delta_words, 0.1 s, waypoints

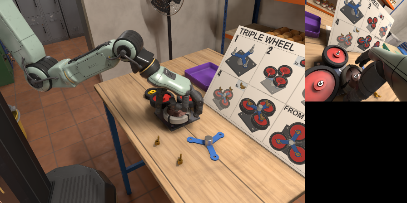R 40 465 611, 1 100 0, 98 -1 -19, 104, tips 19 -6 149, 31 118 150, 8 118 150, -13 48 79. Camera 1377, -5 57 82, 100 9 0

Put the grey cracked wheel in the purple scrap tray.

R down 6 tipaway 0 close 2t500502500i500499500m500499500r500500499
